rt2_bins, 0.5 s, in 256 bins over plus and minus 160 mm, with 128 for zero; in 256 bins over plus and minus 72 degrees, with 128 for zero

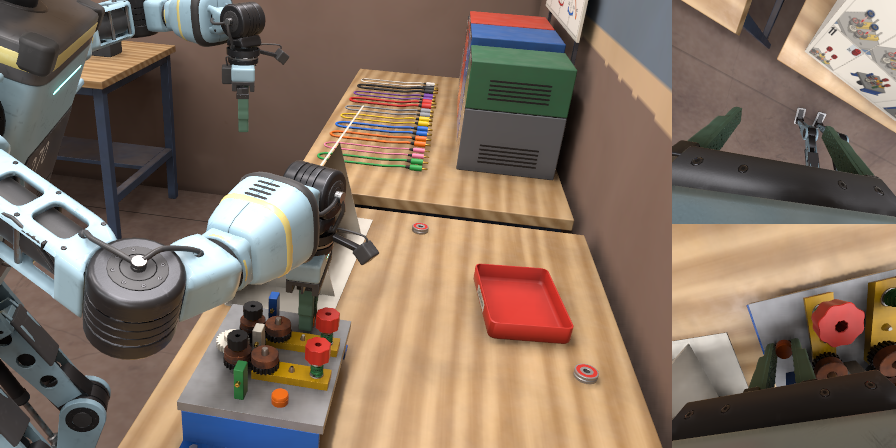R 511 -208 87, 0 0 -100, -28 -96 0, 21. L 412 381 208, 0 0 -100, 0 -100 0, 110. Base. Camera 426 -1023 654, 13 89 -45, 99 -12 6

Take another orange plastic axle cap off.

0 128 128 126 128 128 128 176 128 128 128 128 128 128 0 128 128 128
